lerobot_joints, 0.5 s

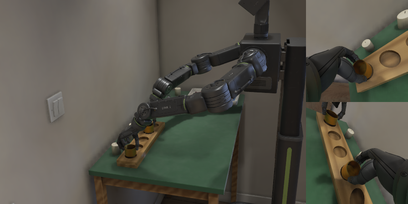R joints 72 -13 -92 54 54 -49 40, 548 222 69, -3 4 -100, 78 62 0, 42, tips 13 9 104, 20 65 105, 5 63 105, -9 36 47, -19 35 42. L joints 61 75 -79 88 63 -39 34, 544 465 69, 0 -1 -100, -99 -14 0, 43, tips 13 -6 105, 20 -62 105, 5 -62 105, -9 -35 47, -18 -35 43. Torso joints 785. Base. Camera -8 1644 749, 32 -88 -35, -94 -33 -5
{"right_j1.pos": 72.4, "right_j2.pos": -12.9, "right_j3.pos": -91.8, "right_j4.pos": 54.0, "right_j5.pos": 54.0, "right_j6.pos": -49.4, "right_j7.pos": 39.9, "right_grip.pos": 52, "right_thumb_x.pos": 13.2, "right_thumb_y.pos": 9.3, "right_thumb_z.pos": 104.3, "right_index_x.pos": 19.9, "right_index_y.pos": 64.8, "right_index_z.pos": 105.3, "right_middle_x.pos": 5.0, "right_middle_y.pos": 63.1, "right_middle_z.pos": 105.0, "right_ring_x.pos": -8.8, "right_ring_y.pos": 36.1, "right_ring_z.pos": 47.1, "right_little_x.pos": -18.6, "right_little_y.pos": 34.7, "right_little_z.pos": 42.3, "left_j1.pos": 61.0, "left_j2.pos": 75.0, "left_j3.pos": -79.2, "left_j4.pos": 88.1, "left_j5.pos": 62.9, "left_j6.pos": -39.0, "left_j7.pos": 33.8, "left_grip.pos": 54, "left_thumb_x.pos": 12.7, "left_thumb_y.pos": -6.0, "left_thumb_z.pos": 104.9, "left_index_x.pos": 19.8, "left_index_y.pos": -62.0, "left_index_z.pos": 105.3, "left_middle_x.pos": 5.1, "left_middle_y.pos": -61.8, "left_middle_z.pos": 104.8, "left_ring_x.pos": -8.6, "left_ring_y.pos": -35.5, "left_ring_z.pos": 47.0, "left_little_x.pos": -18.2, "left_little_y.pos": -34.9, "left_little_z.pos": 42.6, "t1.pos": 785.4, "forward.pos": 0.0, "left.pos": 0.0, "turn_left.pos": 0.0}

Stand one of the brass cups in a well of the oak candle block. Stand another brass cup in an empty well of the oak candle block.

{"right_j1.pos": 71.8, "right_j2.pos": -13.2, "right_j3.pos": -91.8, "right_j4.pos": 53.1, "right_j5.pos": 53.9, "right_j6.pos": -48.6, "right_j7.pos": 39.5, "right_grip.pos": 33, "right_thumb_x.pos": 13.4, "right_thumb_y.pos": 25.3, "right_thumb_z.pos": 102.3, "right_index_x.pos": 18.8, "right_index_y.pos": 54.9, "right_index_z.pos": 103.5, "right_middle_x.pos": 5.0, "right_middle_y.pos": 58.2, "right_middle_z.pos": 103.9, "right_ring_x.pos": -9.0, "right_ring_y.pos": 35.3, "right_ring_z.pos": 46.6, "right_little_x.pos": -18.4, "right_little_y.pos": 34.7, "right_little_z.pos": 42.2, "left_j1.pos": 60.5, "left_j2.pos": 74.6, "left_j3.pos": -79.3, "left_j4.pos": 87.6, "left_j5.pos": 62.3, "left_j6.pos": -38.4, "left_j7.pos": 34.3, "left_grip.pos": 36, "left_thumb_x.pos": 13.7, "left_thumb_y.pos": -19.9, "left_thumb_z.pos": 104.0, "left_index_x.pos": 18.9, "left_index_y.pos": -54.9, "left_index_z.pos": 104.1, "left_middle_x.pos": 5.0, "left_middle_y.pos": -54.7, "left_middle_z.pos": 102.9, "left_ring_x.pos": -8.7, "left_ring_y.pos": -35.7, "left_ring_z.pos": 46.7, "left_little_x.pos": -17.6, "left_little_y.pos": -34.1, "left_little_z.pos": 43.4, "t1.pos": 785.5, "forward.pos": 0.0, "left.pos": 0.0, "turn_left.pos": 0.0}
